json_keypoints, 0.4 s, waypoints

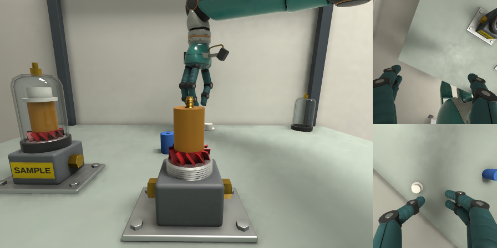R 633 -273 91, 0 0 -100, -49 87 0, 39, tips 0 -28 145, 12 28 146, -12 28 147. L 361 222 153, 0 0 -100, 0 -100 0, 126, tips 0 75 145, 12 -74 147, -12 -74 147. Base. Head -24 12. Camera 184 -38 135, 89 -40 -21, -41 -91 0
{"right": {"points": [632.8, -273.3, 211.3, 647.2, -298.5, 91.2, 618.6, -247.0, 91.4], "thumb": [0.0, -28.3, 145.2], "index": [11.5, 27.6, 146.4], "middle": [-11.5, 27.7, 147.1]}, "left": {"points": [360.8, 221.8, 273.4, 361.0, 148.6, 153.4, 360.8, 294.7, 153.4], "thumb": [0.0, 75.1, 145.4], "index": [11.5, -74.1, 146.5], "middle": [-11.5, -74.1, 146.5]}, "base": [0.0, 0.0, 0.000], "head": [-0.417, 0.211]}

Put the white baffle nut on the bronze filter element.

{"right": {"points": [657.8, -319.5, 181.6, 668.8, -347.1, 61.7, 647.5, -292.3, 61.5], "thumb": [0.0, -28.4, 145.2], "index": [11.5, 28.0, 146.5], "middle": [-11.5, 27.6, 147.2]}, "left": {"points": [361.0, 221.8, 273.3, 361.1, 148.7, 153.3, 360.9, 294.8, 153.3]}, "base": [-0.1, 0.1, 0.000]}
